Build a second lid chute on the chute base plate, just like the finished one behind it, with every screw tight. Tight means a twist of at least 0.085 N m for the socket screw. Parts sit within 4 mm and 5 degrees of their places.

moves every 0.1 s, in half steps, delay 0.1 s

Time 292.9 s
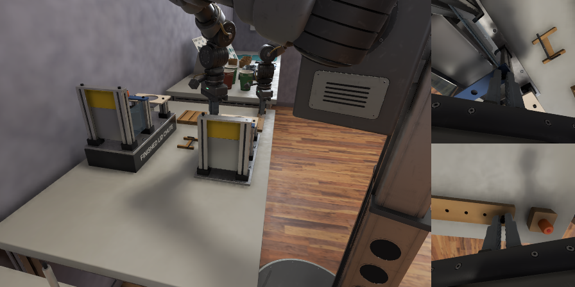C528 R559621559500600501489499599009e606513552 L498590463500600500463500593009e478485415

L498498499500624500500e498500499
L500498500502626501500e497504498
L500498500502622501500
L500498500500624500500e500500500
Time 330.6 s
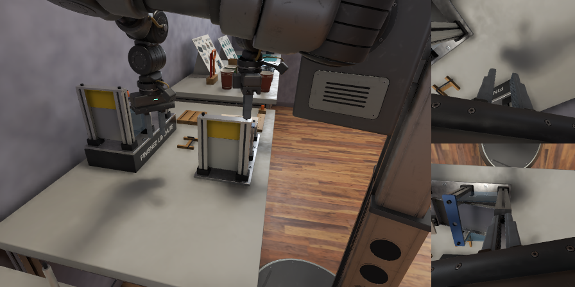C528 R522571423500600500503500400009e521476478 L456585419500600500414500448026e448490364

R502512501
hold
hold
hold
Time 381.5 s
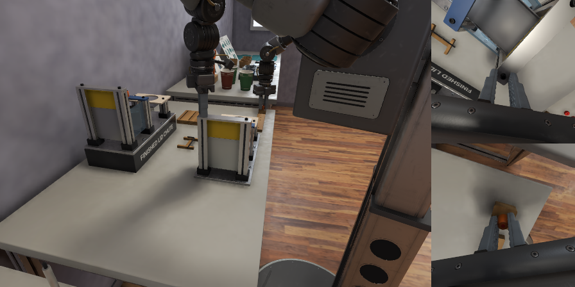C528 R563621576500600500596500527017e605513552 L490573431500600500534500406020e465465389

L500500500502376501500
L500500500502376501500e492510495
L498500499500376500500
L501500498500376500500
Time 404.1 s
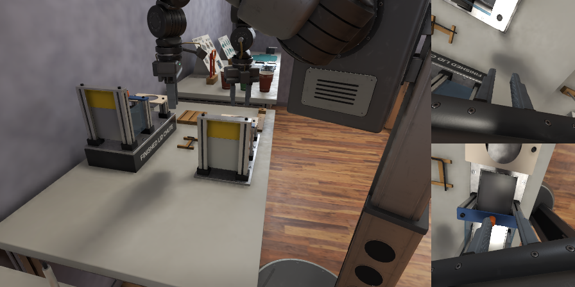C528 R522576466501600500598499517041e546483516 L469564425500600500500500400025e455461375

R557458529 L506546551500466500500
R560454533 L506558565500458500500
R558458532500500500500 L509568575500450500500
R546468524 L509572579502446501500
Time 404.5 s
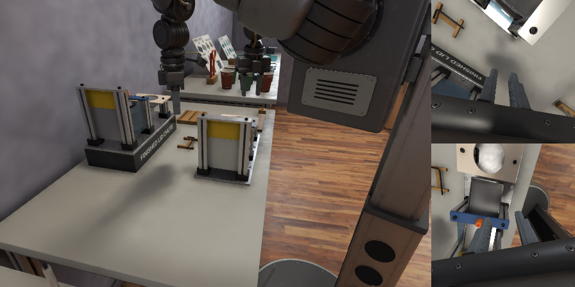C528 R532568471500600500598500517041e555476523 L470573435500600500523500403020e455469386

R528478515 L508574581502444501500
R513488506 L507574583502444501500
L507576583502446501500
R500500500 L507574583502446501500
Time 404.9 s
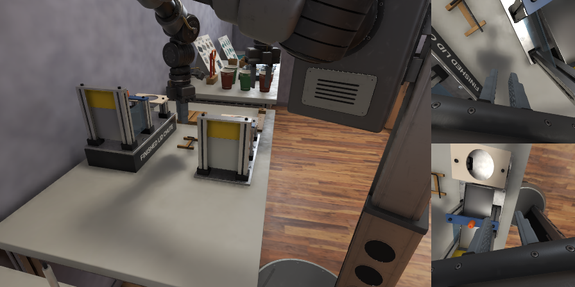C528 R539563475500600500598500517041e562472527 L472588452500600500559500419020e459484402

L508574581502446501500
L508572581502446501500
L507570578502448501500
L507560568502454501500
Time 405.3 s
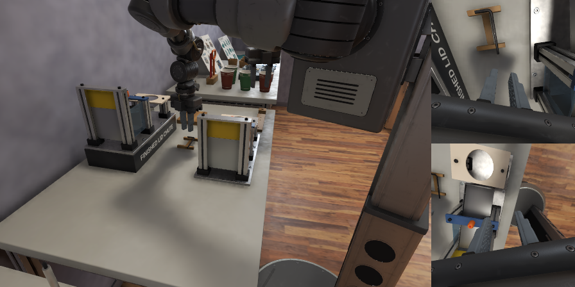C528 R539563475500600500598500517041e562472527 L474604469500600500585500447020e467501417

L504548553502464501500
L502534537502474501500
L501522524502484501500
L500510512
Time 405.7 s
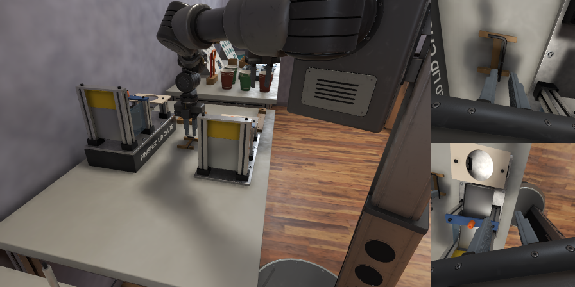C528 R539563475500600500598500517041e562472527 L475614480500600500596500472020e478514426

hold
L499500502
hold
hold
L499512497499498502500
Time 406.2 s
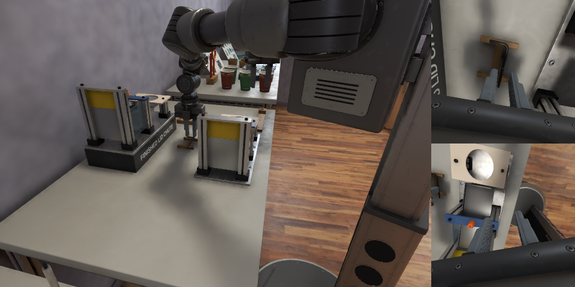C528 R539563475500600500598500517041e562472527 L475616482500600500597500475020e480516428

L498524496499496502500
L499534497
L498536499e513542501
L499534497
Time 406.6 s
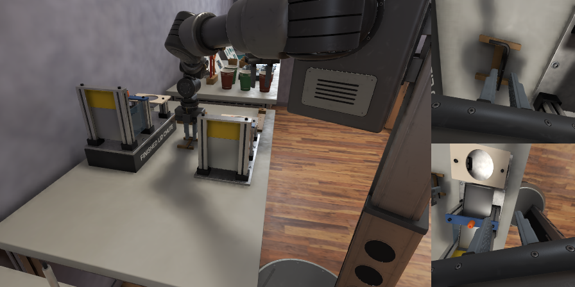C528 R539563475500600500598500517041e562472527 L475620482499600500597501476020e482519428

L499526497
L500512500500500500500
L502504501
hold
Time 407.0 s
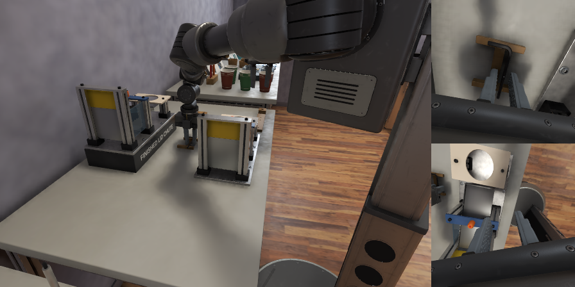C528 R539563475500600500598500517041e562472527 L474625481500600500597500477020e484525428

L500500500500500500480
hold
hold
hold
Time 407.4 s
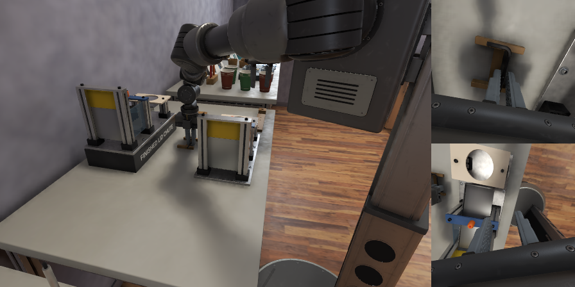C528 R539563475500600500598500517041e562472527 L475625481500600500597500476006e485525428

hold
hold
R487498499500496504479 L501482498501498498500
R468494498498492511500 L502462494500496496500
R444490498496488517500 L504446486497488486500
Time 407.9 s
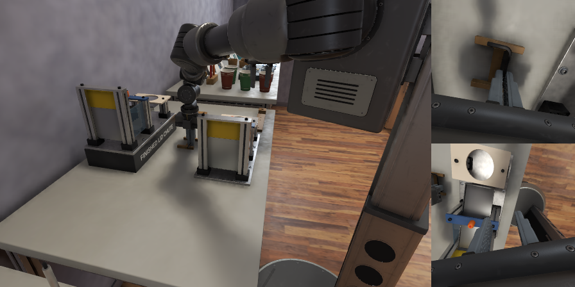C528 R538563475499600500598501518041e562472527 L475624481500600500597500477005e484525428

R427486499495484523500e507504507 L511440476494478475500
R408484499492478528500e511510512 L518428469495468463500
R392480498489476533500e514520519 L522416462497462456500
R386478496487474535500 L523406460501458451500
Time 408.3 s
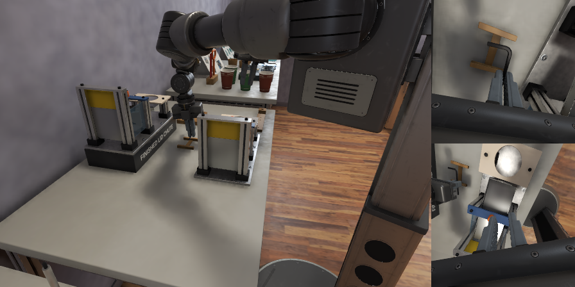C528 R524561475485599495594516529020e563473528 L477612477515599499598485491005e474517422

R387478495486474534500 L522402457504456448500
R390478494484474533500 L523400460508456446500
R394478495484476533500 L522398462513456446500
R407482493485478528500 L520398465515456450500
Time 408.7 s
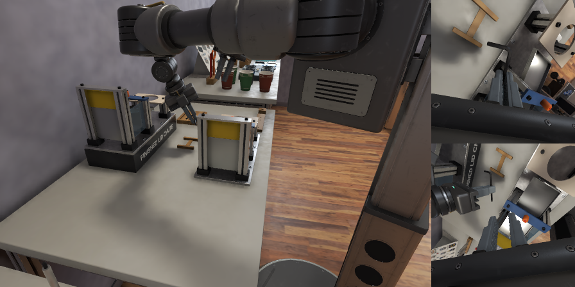C528 R501556474465592481581540543020e565481532 L481592469547588511586452519005e456514402

R423490494486482522500 L516402467517458454500
R441510489490490515500 L512416470517466461500
R457528485495496508500e478530491 L508432477518472469500
R473536483e475522487 L507454485512480477500
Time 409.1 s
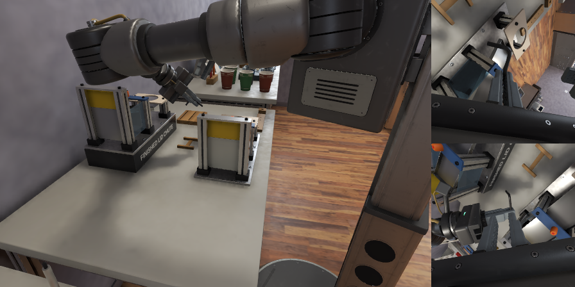C528 R484555473455583468568555548020e564489533 L485573463564568536559426533005e446522375

R483530487 L505470492510488485500
R491518492 L504486498504494493500
L503496499
hold
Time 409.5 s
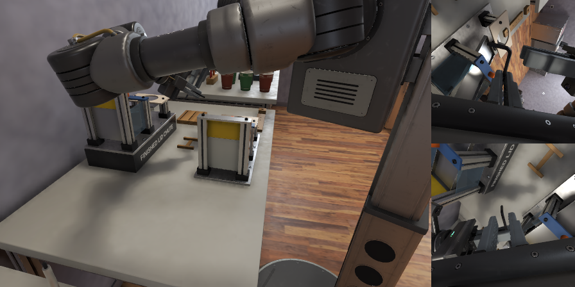C528 R480561470454583467567556548020e559493531 L485566460567557547547418533005e445526364

hold
R494512494501500503500
R489524488
R485530486501500503500
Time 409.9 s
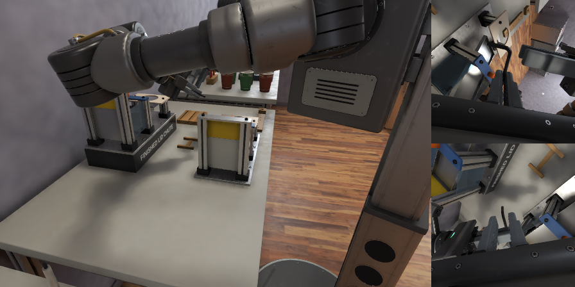C528 R479562470453582467567557548020e559494531 L486566460567558548547418533005e445526364

R485526490
R490516494
hold
hold
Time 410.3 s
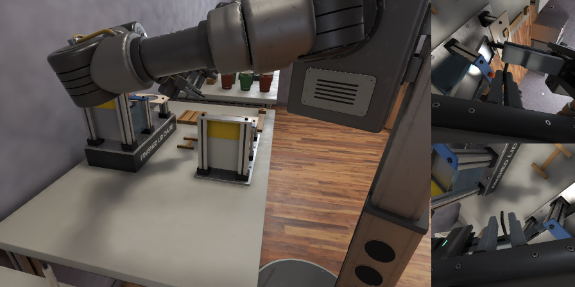C528 R476567467453582467566558548020e556498529 L485566460567558548547418533005e445526364

R503500499500500500480
hold
hold
hold
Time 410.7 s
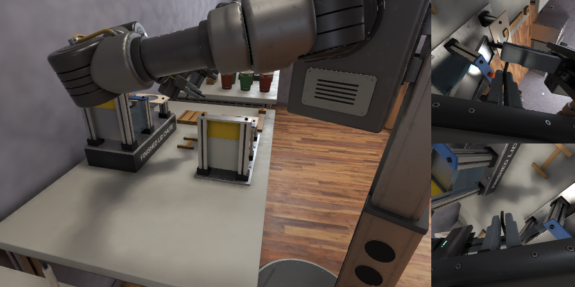C528 R477567467452582467566558548005e556498529 L486566460567558548547418533005e445526364

hold
hold
L500498500500500500515
hold
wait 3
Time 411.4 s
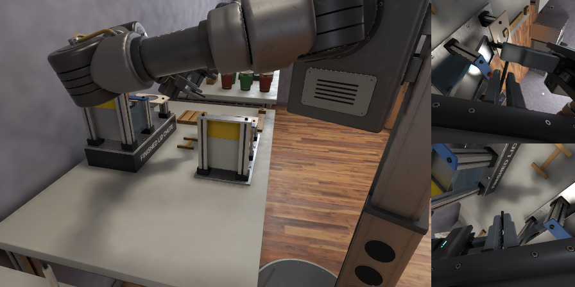C528 R477567467453582467566558548004e556498529 L486566460567558547547418533019e445526365

R500498500
L496496495
L484486488
R503498495500496500500 L471474475
R509498489502488497500 L462464459
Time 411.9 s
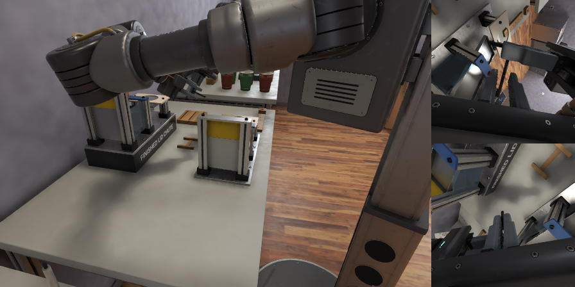C528 R477567467452582467566558548004e556498529 L484564459567558548547418533020e444525363

R520496480503478495500 L462460448
R530494472507468493500 L464458441
R541492462511456490500 L471466448
R547490456512446489500 L480476464
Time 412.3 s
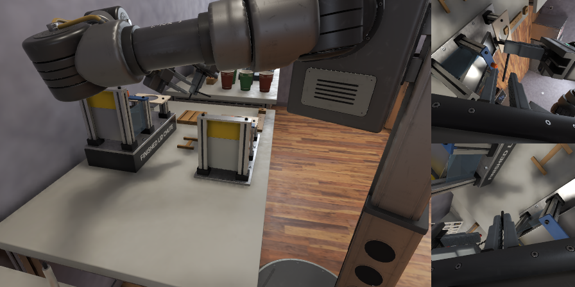C528 R480566464460584463560554559004e555496528 L476557450566558548547418533020e442520354

R552490452515442488500 L490486479
R554490452516440489500e467448458 L495494492
R553490453517438492500
R553488453518438495500
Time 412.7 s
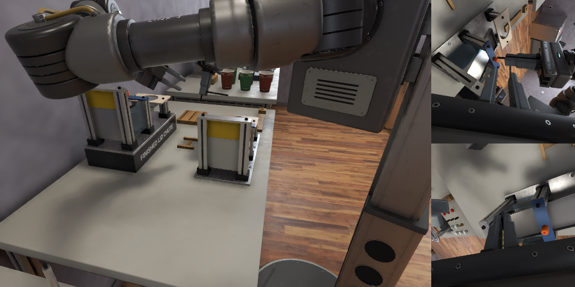C528 R490564454482590461535543583004e549487521 L473553444566558548547418533020e442517350

R553488453519438496500
R552488455520438498500
R551488457519438500500
R548488457518438502500
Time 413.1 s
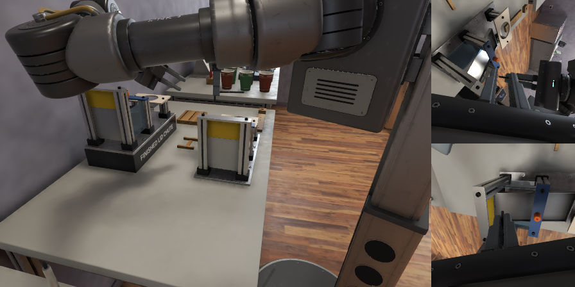C528 R501562445500595470495530595004e542477510 L473553444567558547547418533020e442517350

R548488457518438505500
R548488457517440506500
R547488456516440508500
R545488455515440510500e489452427
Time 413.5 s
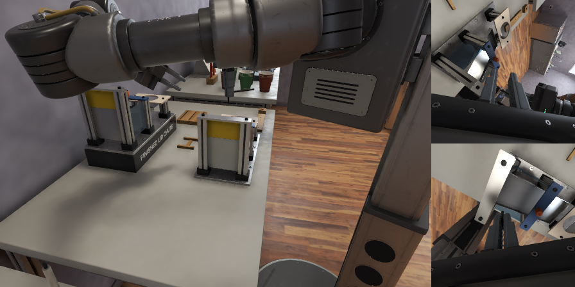C528 R511560436508598485453517587004e537468496 L473553444567558547547418533020e442517350

R541488457514442511500
R538488463511448512500
R531496470508458510500
R521510478505468508500
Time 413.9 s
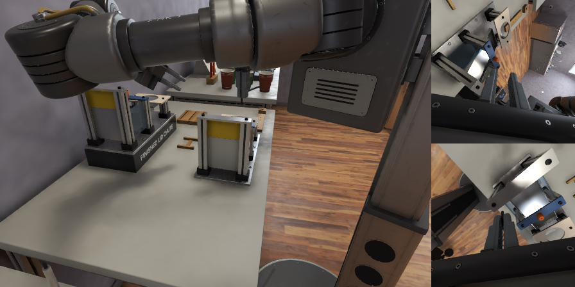C528 R520557427504600497421504561004e536459482 L473553444567557547547418533020e442517350

R513522487502480504500
R506528494
R501524498 L500500500
R500512500
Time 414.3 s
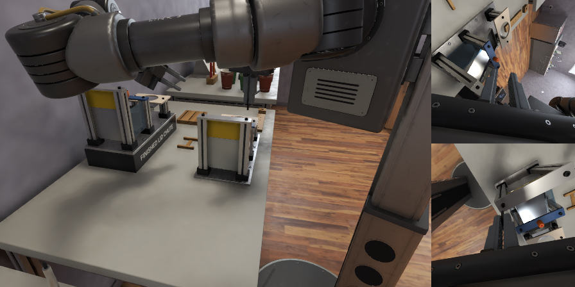C528 R523561424500600500412500548004e534460476 L473553444567558547547418533020e442517350

hold
hold
R500502500500492500500
R497504501500484500500
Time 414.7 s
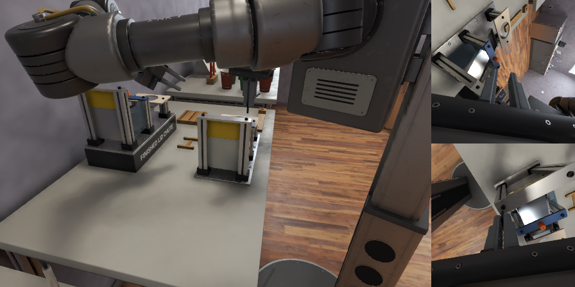C528 R523563424500600500412500548004e533461476 L473553444567558548547418533020e442517350

R497506501500476500500
R498508499500470500500
R497510498500466500500
R497508498499468502500
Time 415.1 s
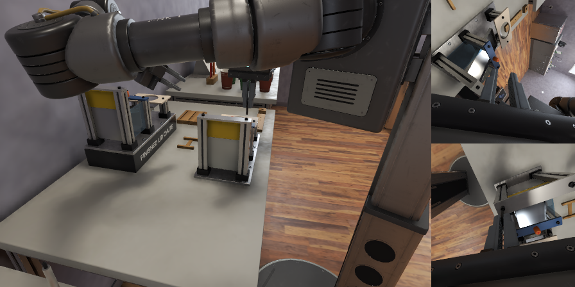C528 R522564424500600500406500534004e533462476 L473553444567558548547418533020e442517350

R498506499499476502500
R500504500500484500500
R502506501
R502506501
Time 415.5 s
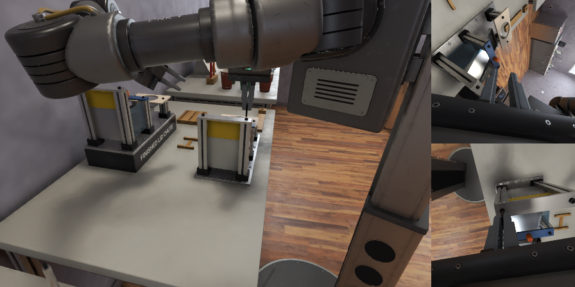C528 R522565424500600500401500516004e532463475 L473553444567558548547418533020e442517350

R502506501
R502506501
R502506501
R502506501
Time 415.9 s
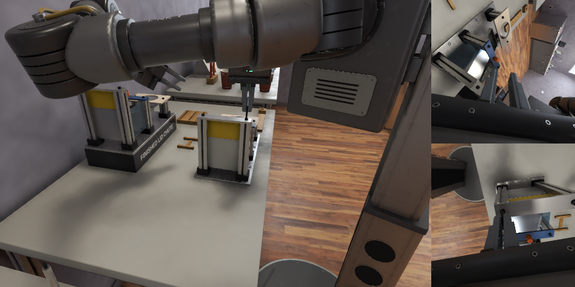C528 R522567424500600500401500515004e531464475 L473553444567558548547418533020e442517350

R502504501500510500500
R502502501500522500500
R502502501500528500500
R503502499500532500500e500498496
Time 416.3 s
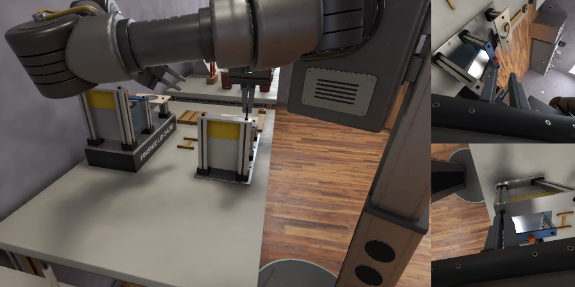C528 R522567424500600500402500522004e531465476 L473553444567558548547418533020e442517350

R503502499500536500500
R503502499500538500500
R502502501500540500500
R502502501500542500500
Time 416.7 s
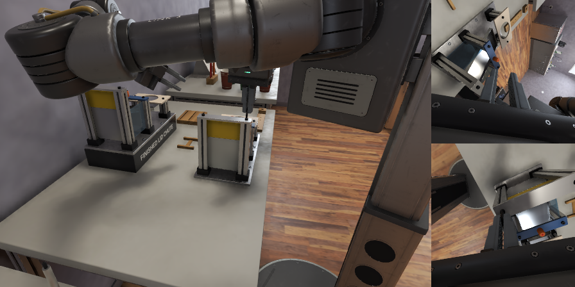C528 R523567424500600500410500545005e531465476 L473553444567558548547418533020e442517350

R501502498500540500500
R501502498500536500500
R500502500500522500500
hold
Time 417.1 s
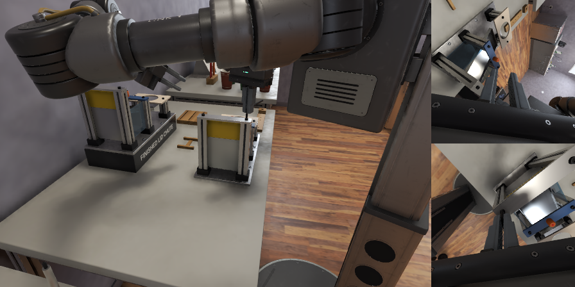C528 R523567424500600500425500566005e531466476 L473553444567558548547418533020e442517350

hold
R500502500502490501500
R499500502502478501500
R500492500500482500500
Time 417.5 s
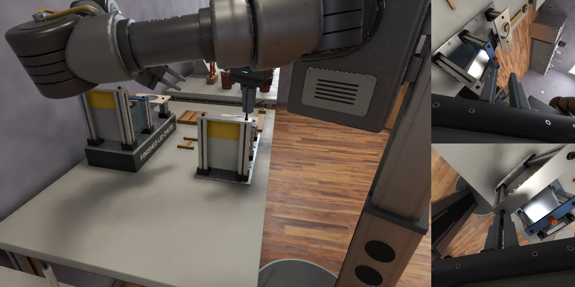C528 R523567424500600500425500567005e531466476 L473553444567558548547418533020e442517350

R502482501
R501472503
R499468509
R496480521
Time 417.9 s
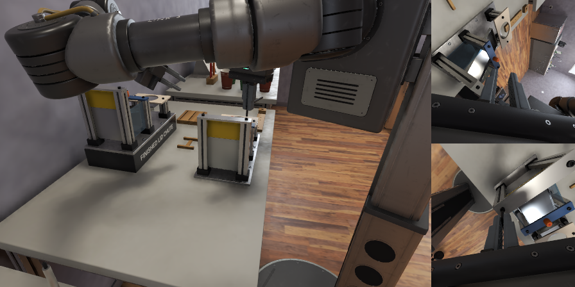C528 R523564424500600500420500561004e532463476 L473553444567558548547418533020e442517350

R494500536500504500500
R487518561500506500500
R484528582500508500500
R484534596500508500500
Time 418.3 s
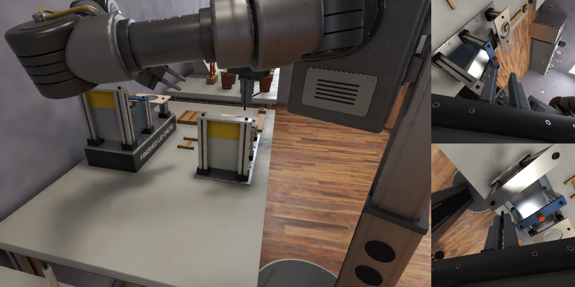C528 R521563431500600500422500562004e534463483 L473553444567558548547418533020e442517350

R482538602500508500500e524524577
R481538604502508501500
R481538601502508501500
R482540600500510500500
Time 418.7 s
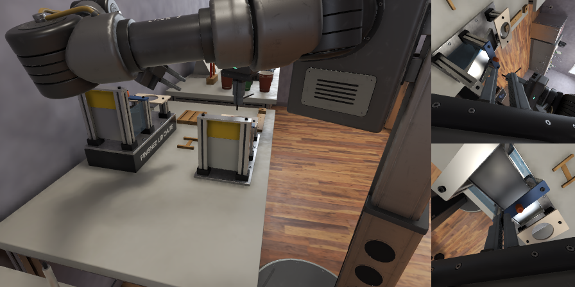C528 R517571452500600500425500567004e539468499 L473553445567558548547418533020e442517350

R482542600500510500500
R481542601502508501500
R482542600502508501500
R483544598500508500500
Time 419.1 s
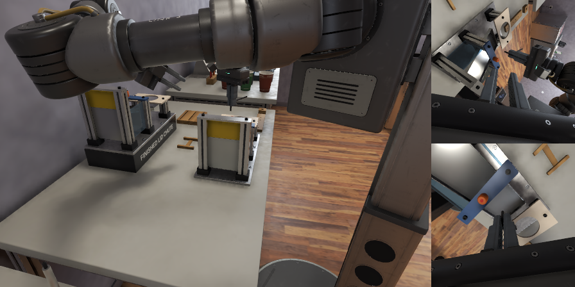C528 R514580473500600500430500571004e545476513 L473553444567558548547418533020e442517350

R481544597500508500500e526530540
R482542593502508501500
R484538585502508501500
R489532562
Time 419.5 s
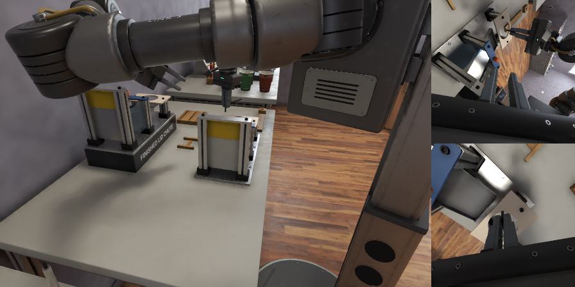C528 R510589493501600500434500575004e550483521 L473553444567558548547418533020e442517350

R493522538502504501500
R496512517
hold
hold
